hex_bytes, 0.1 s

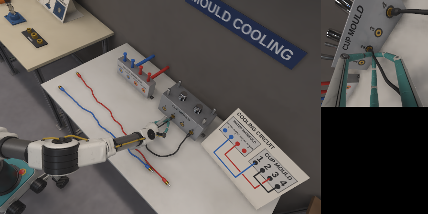R 213 980 596, 61 44 66, -30 90 -32, 5, tips 0 -14 198, 6 2 200, -5 1 201. Base. Camera 1030, 14 81 57, 98 -18 0

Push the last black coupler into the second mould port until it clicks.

7FF7F6809800800800FE88007B3815886845827774852828800800800
